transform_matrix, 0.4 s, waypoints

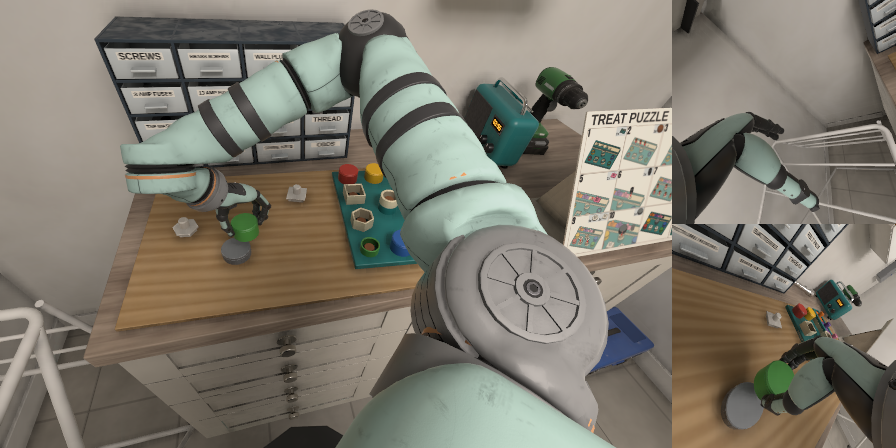R 444 -283 78, 0 0 -100, -14 -99 0, 40, tips 13 13 104, 20 66 106, 5 66 105. L 481 203 369, 0 0 -100, -100 0 0, 81, tips 13 10 103, 18 -89 104, 3 -90 105. Base. Head -52 42. Camera 96 -65 490, 39 -58 -71, -78 -62 8
right matrix: 0.990 -0.142 0.004 0.444 -0.142 -0.990 0.000 -0.283 0.004 -0.001 -1.000 0.078; gripper: 0.040; thumb: 0.013 0.013 0.104; index: 0.020 0.066 0.106; middle: 0.005 0.066 0.105
left matrix: 0.001 -1.000 0.000 0.481 -1.000 -0.001 -0.001 0.203 0.001 0.000 -1.000 0.369; gripper: 0.081; thumb: 0.013 0.010 0.103; index: 0.018 -0.089 0.104; middle: 0.003 -0.090 0.105
base: 0.000 0.000 0.000
head: -0.899 0.738

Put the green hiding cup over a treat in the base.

right matrix: 0.831 -0.557 0.000 0.392 -0.557 -0.831 0.000 -0.349 0.000 0.000 -1.000 0.082; gripper: 0.027; thumb: 0.014 0.029 0.101; index: 0.019 0.057 0.105; middle: 0.005 0.057 0.103
left matrix: 0.001 -1.000 -0.001 0.481 -1.000 -0.001 -0.001 0.203 0.001 0.001 -1.000 0.369
head: -0.897 0.737
